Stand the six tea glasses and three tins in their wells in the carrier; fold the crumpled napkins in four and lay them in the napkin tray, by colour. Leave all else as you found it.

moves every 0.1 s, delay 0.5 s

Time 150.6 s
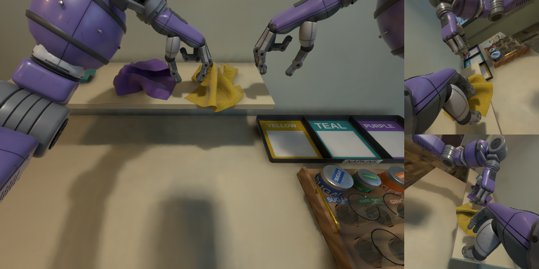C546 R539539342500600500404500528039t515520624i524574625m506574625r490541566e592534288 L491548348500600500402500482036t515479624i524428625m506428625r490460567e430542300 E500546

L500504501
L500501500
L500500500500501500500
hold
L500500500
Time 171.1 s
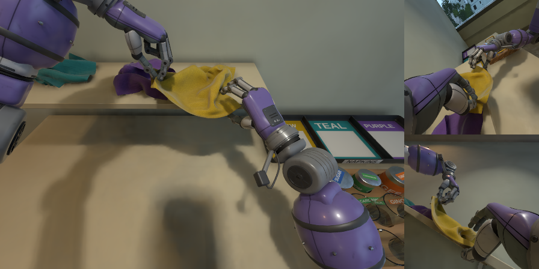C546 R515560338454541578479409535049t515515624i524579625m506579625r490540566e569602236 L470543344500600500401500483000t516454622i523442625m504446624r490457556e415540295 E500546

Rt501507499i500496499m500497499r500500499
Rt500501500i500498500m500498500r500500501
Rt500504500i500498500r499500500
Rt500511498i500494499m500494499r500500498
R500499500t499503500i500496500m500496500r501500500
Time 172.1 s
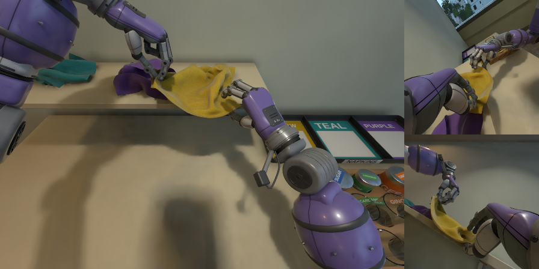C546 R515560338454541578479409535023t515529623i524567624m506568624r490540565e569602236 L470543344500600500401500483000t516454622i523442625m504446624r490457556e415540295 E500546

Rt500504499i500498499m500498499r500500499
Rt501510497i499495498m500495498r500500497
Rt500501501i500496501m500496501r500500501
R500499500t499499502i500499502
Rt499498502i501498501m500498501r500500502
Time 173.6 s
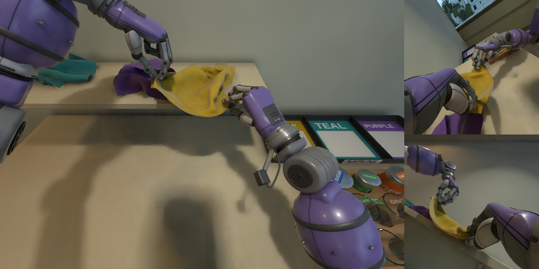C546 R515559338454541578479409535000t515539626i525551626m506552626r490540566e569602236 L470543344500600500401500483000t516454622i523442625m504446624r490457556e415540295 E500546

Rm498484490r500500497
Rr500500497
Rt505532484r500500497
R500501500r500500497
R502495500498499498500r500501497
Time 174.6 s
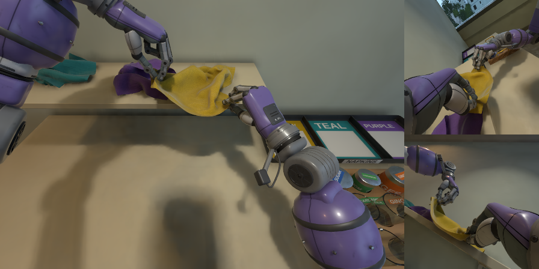C546 R515558338453543578478409536000t514543624i524549625m506550625r490541559e570602237 L470543344500600500401500483000t516454622i523442625m504446624r490457556e415540295 E500546

R505488499494499496500
R504491499495499497500
R502494500
R501497500499500499500
hold
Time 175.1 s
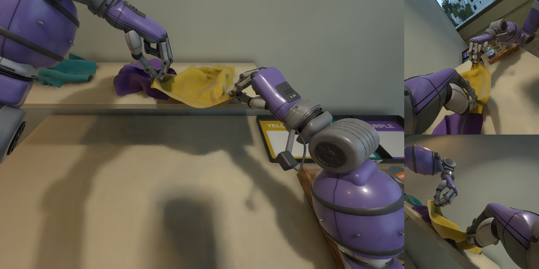C546 R519551337455558568468418548000t514543624i524549625m506550625r490542556e575597249 L470543344500600500401500483000t516454622i523442625m504446624r490457556e415540295 E500546

hold
R500496500497501499500 L500496497501497499500
R501491499494502497500e497493518 L501492495502493497500
R503485498492504496500 L501488492502489495500
R504483498490505495500 L500487490502487494500
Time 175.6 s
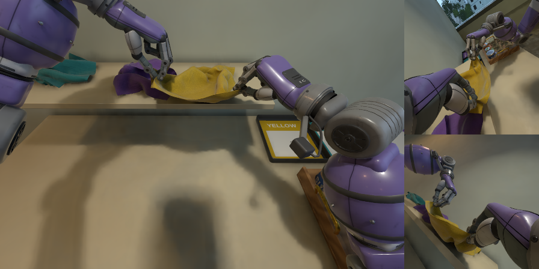C546 R520548337457562565465422552000t514543624i524549625m506550625r490543556e577594254 L470543344500600500401500483000t516454622i523442625m504446624r490457556e415540295 E500546

R504481497489506494500 L501486489503486494500
R505481496488506494500 L501487488504485493500
R505482495488506493500 L501488486503485493500
R504483493488506493500 L501489486503485494500
R503484492488506494500e504461530 L501490485503485494500
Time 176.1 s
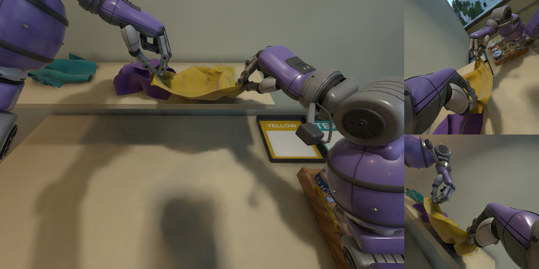C546 R521543336464572559464430562000t514543624i524550626m506550626r490543556e577588265 L471539341506600504405507469000t516454622i523442625m504446624r490457556e411541292 E500546

R502486491489505495500e509460523 L501491485503486493500
R503488491490505495500e511461517 L501493485502488494500
R502490491491504496500e510466512 L502494487502490495500
R502493492493503497500e507474508 L501496490502492496500
R501495494495502497500e504480506 L500497492501494497500t503478489
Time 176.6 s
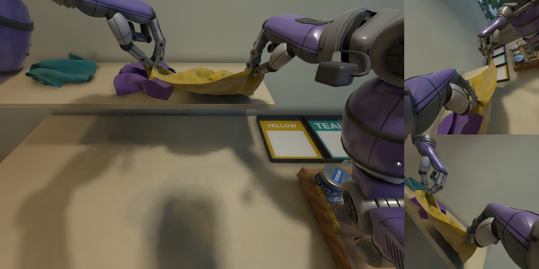C546 R524534332479587545466450579000t515544624i524550626m506550625r490543556e578570283 L472532334515598514419520444000t516454622i523442625m504447623r490457556e403544287 E500546

R501497497e502489503 L500498495501496499500
R500499499e501496500
Re500499500 Li498514495
R500500500500500500500
hold
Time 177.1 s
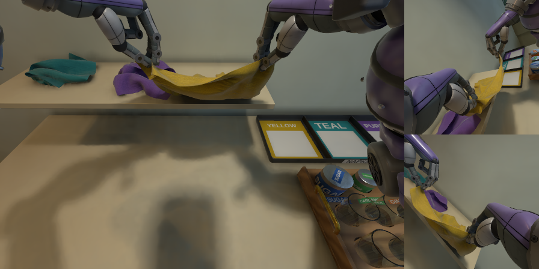C546 R526530327488593534469464588000t515544624i524550626m506550625r490543556e583555289 L473529328521596521432529432000t516453621i523442625m504447623r490457556e400545283 E500546

Lm501511494
hold
hold
Lt502478488i496514494
hold
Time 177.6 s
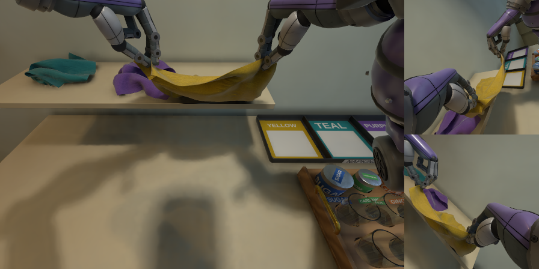C546 R526529327489594533469466588000t515544624i524550626m506550625r490543556e583552289 L473528327520595522434530431000t516453622i524443625m504447623r490457556e399545283 E500546

hold
hold
hold
hold
hold
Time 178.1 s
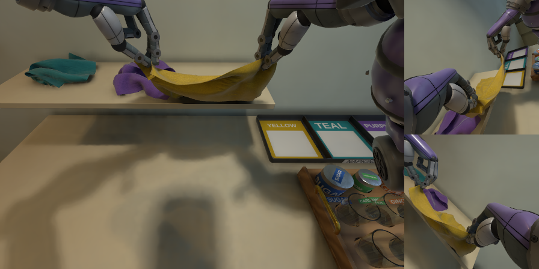C546 R526529327489594533469466588000t515544624i524550626m506550625r490543556e583552290 L473528327520596522434530431000t517453622i523443625m507447624r490457556e399545283 E500546

B499500500
B491500500
B476500500
B461500500
Lt502477488 B450501500
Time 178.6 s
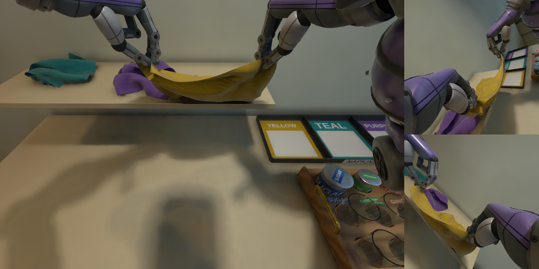C546 R526529327489594533468466588000t515544624i524550626m506550625r490543556e583552290 L473528327520596522434530431000t517453622i523442625m507446624r490457556e399545283 E500546

B443501500
B442500500
B448500500
B456500500
B469501500
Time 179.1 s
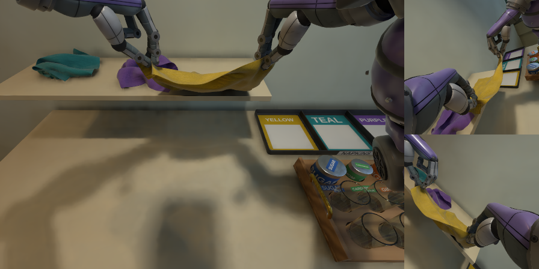C546 R526529327489594532468466589000t515544624i524550626m506550625r490543556e583552292 L473529327520596521434529431000t517453622i523442625m507446624r490457556e399545285 E500546

L499502504 B484501500
hold
hold
hold
hold
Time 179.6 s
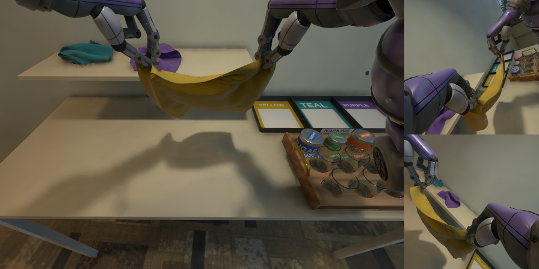C546 R526529327489594533469465588000t515544624i524550626m506550625r490543556e583553292 L473528327520595522434530431000t517453622i523442625m507446624r490457556e399545286 E500546

hold
hold
hold
hold
hold
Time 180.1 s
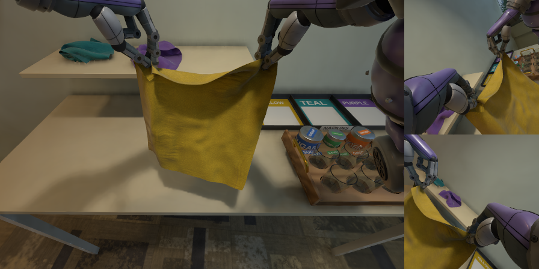C546 R526529327489594532469466588000t515544624i524550626m506550625r490543556e583552289 L472529327520596521434530431000t517453622i523442625m507446624r490457556e399545282 E500546

hold
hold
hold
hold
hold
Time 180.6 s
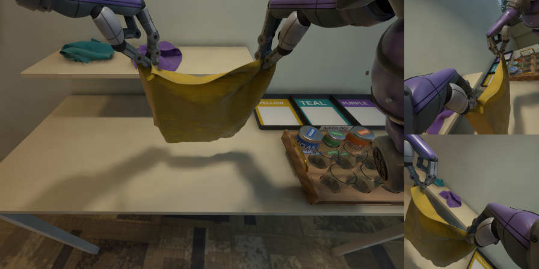C546 R526529327489594533468466588000t515544624i524550626m506550625r490543556e583552290 L472529327520596522434530431000t517453622i523442625m507446624r490457556e399545283 E500546

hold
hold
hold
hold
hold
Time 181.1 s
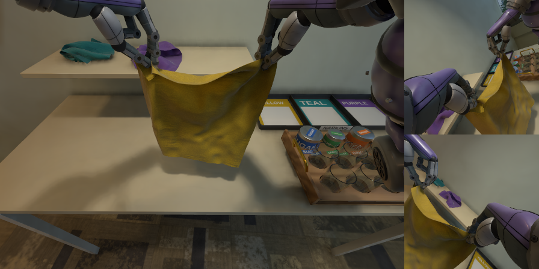C546 R526529327489594533468466588000t515544624i524550626m506550625r490543556e583552290 L472529327520596522434530431000t517453622i523442625m507446624r490457556e399545283 E500546

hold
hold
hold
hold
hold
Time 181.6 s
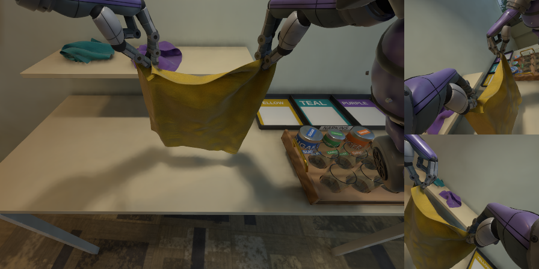C546 R526529327489594533468466588000t515544624i524550626m506550625r490543556e583552290 L472529327520596522434530431000t517453622i523442625m507446624r490457556e399545283 E500546

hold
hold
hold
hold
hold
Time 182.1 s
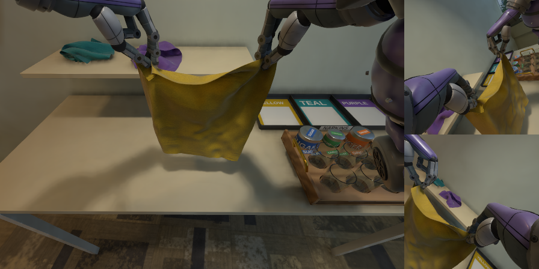C546 R526529327489594533469466588000t515544624i524550626m506550625r490543556e583552290 L472529327520596522434530431000t517453622i523442625m507446624r490457556e399545283 E500546

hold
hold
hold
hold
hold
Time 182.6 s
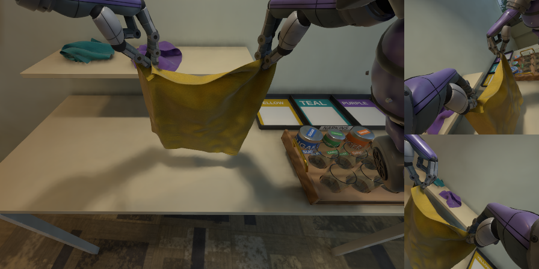C546 R526529327489594533469466588000t515544624i524550626m506550625r490543556e583552290 L472529327520596522434530431000t517453622i523442625m507446624r490457556e399545283 E500546

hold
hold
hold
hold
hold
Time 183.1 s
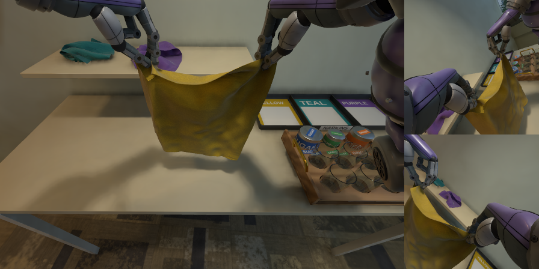C546 R526529327489594533469466588000t515544624i524550626m506550625r490543556e583552290 L472529327520596522434530431000t517454622i523442625m507446624r490457556e399545283 E500546

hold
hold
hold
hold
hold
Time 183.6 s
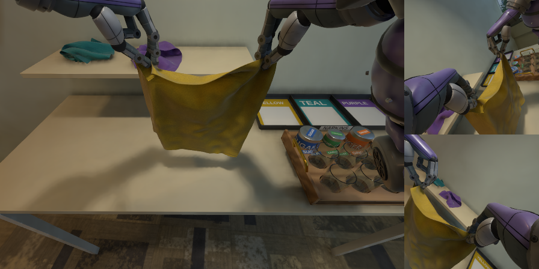C546 R526529327489594533469466588000t515544624i524550626m506550625r490543556e583552290 L472529327520596522434530431000t517453622i523442625m507446624r490457556e399545283 E500546

R500501500500501501500e503499498 L500502500499498498500
R500503501e507499496 L499504500499495497500
R501504501499502502500e508499496 L499506501498493495500
R501505500499503503500e508500495 L499508501497492494500
R501506501500503503500e508501494 L498508501497491493500
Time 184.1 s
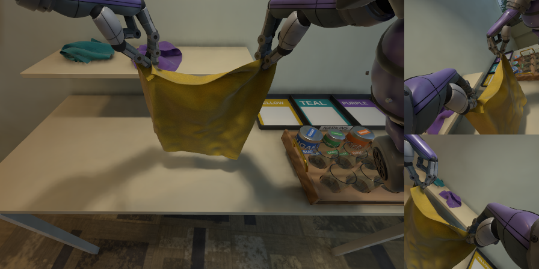C546 R526529327489594533468466588000t515544624i524550626m506550625r490543556e583552290 L472529327520596522434530431000t517453622i523442625m507446624r490457556e399545283 E500546

R501506502500503503500e508501494 L498508501497490493500
R501507502499504504500e508502494 L499509501497490493500
R501507501499504504500e508502494 L499509501497490493500
R501508501499503504500e508502493 L499509501497490493500
R501507501499503504500e508501493 L499508501497491493500
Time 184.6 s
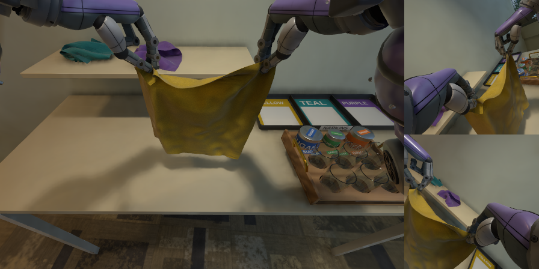C546 R526531327487594532473465590000t515544624i525551626m506550625r490543556e586552288 L472532328526594521445532423000t517453622i523442625m507446624r490457556e398548281 E500546

R501506501499503504500e509500493 L499508501497491494500
R501506501499503503500e507500495 L499509501497490494500
R501506501499503503500e504502496 L499509501497490493500
R500505501500503503500 L498508500497491493500
R500504501500502502500 L498507500498492494500
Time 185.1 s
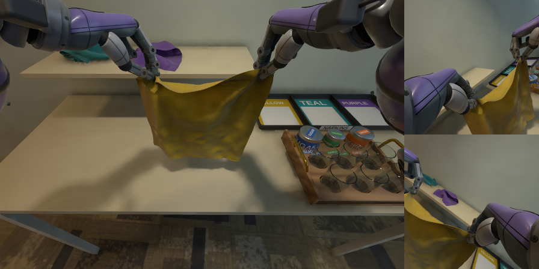C546 R526535328482593532481465592000t515544624i524551626m506550625r490543556e591553284 L472536328535591521465533412000t517453622i523442625m507446624r490457556e396552277 E500546

R500503501499502502500 L499506501498493496500
R500503501 L500506501498494497500
R500503501500501501500 L500504501498496497500
L500502500
hold
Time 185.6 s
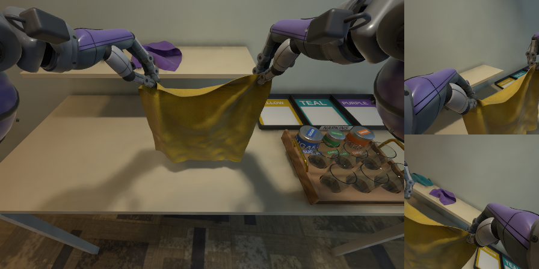C546 R527538328479592532489465593000t515544624i524551626m506549625r490543556e594554281 L471541329543587523487531406000t517453622i523441625m507446624r490457556e395558273 E500546

hold
hold
hold
hold
B493500500
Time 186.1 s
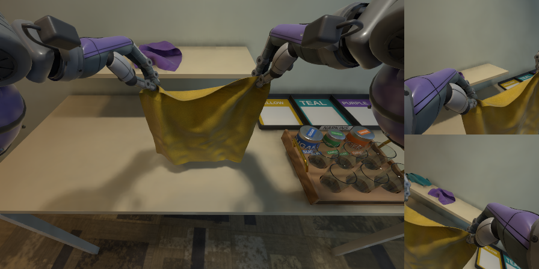C546 R526539329477592532491466593000t515544624i524551626m506550625r490543556e594555281 L471542329545586524494529405000t517453622i523441625m507446624r490457556e396559273 E500546

B479500500
B467500500
B465500500
L500499498501499500500 B473500500
hold
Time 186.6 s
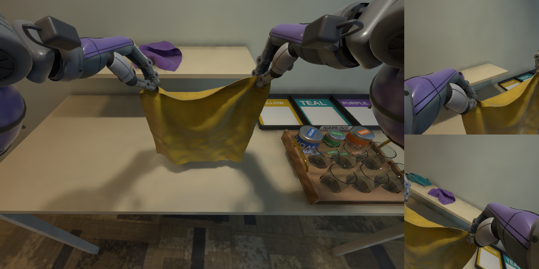C546 R526539329477592532491466593000t515544624i524551626m506550625r490543556e594555281 L471542329545586523494529404000t517453622i523442625m507446624r490457556e396559273 E500546

hold
hold
hold
hold
hold
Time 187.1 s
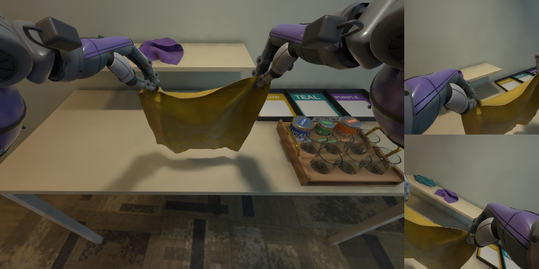C546 R526539329477592532491465593000t515544624i524551626m506549625r490543556e594555282 L471542329545586525495530405000t516453622i523442625m507446624r490457556e396560274 E500546

hold
hold
hold
hold
hold
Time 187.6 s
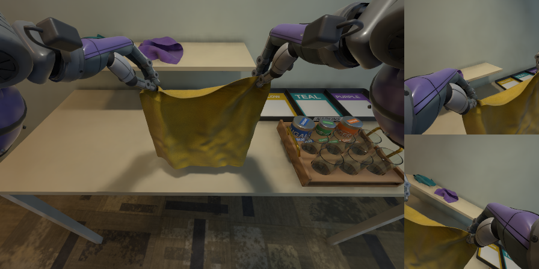C546 R526539329477592532491465593000t515544624i524551626m506549625r490543556e594555281 L471542329545586524495530405000t516453622i523442625m507446624r490457556e396560273 E500546

hold
hold
R500505502 L500506502i498515494
R500510505 L499512504
R500515508 L499517507
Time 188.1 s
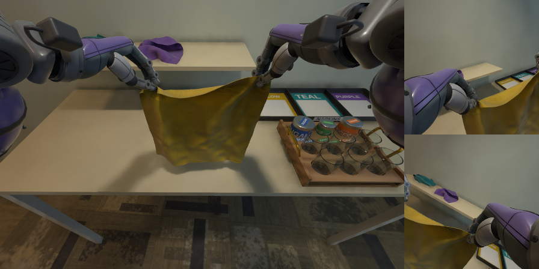C546 R526539329477592532491466593000t515544624i524551626m506549625r490543556e594555281 L471542329545586524495530405000t516453622i523442625m507446624r490457556e396559273 E500546

R500518510 L500520508499500501500
R501520512499500500500 L499522510
R501519513 L499522510
R500518514 L499522512
R500517516 L500520514
